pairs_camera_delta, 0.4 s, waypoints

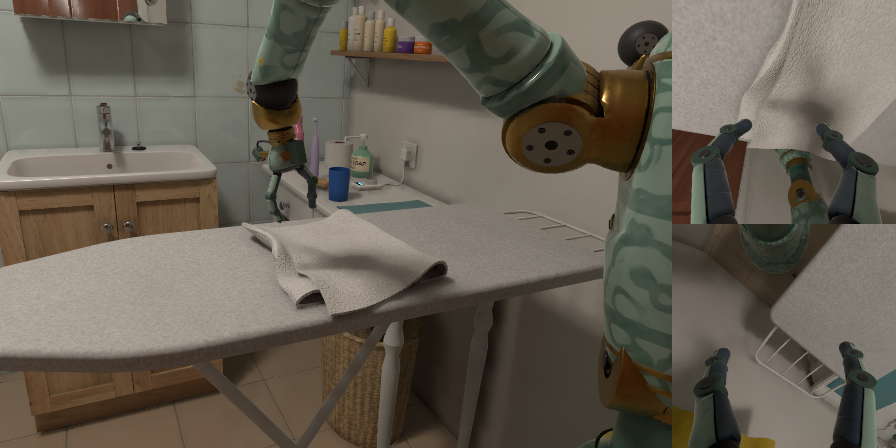R 449 -103 797, -5 95 32, -94 -15 31, 83, tips 0 -50 96, 0 49 97. L -57 -21 717, 16 94 31, 70 -33 63, 50, tips 0 31 97, 0 -30 97. Camera 1195, 5 -94 -33

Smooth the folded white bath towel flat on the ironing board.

R: position x=+0 y=+0 z=+0 rotation rx=+0.0 ry=+0.0 rz=+0.1 | L: position x=-44 y=-23 z=+105 rotation rx=+6.2 ry=+18.0 rz=+21.2 grip=+1 thumb thumb_x=+0 thumb_y=+0 thumb_z=+0 index index_x=+0 index_y=+0 index_z=+0
